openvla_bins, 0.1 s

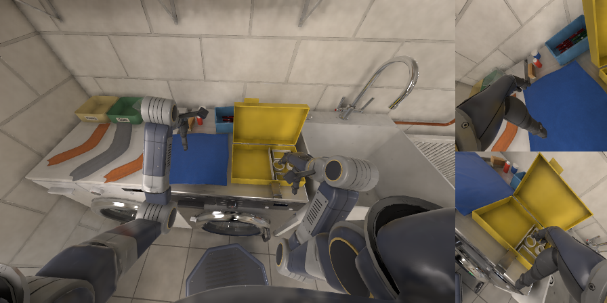R 213 86 538, 0 62 78, -15 -78 61, 96, tips 15 -12 123, 21 106 124, 4 106 125, -13 107 122, -28 104 102. L -168 -61 607, 0 62 78, 15 78 -61, 96, tips 15 12 123, 21 -106 124, 4 -106 125, -13 -107 122, -28 -104 102. Base. Head -9 52. Camera 596, 0 -62 -79

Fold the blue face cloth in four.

118 127 132 128 128 128 255 128 133 129 128 123 129 128 122 128 128 122 128 128 124 130 124 130 132 128 130 131 255 128 123 129 128 133 129 128 134 128 128 134 128 128 132 130 128 128 128 128 128
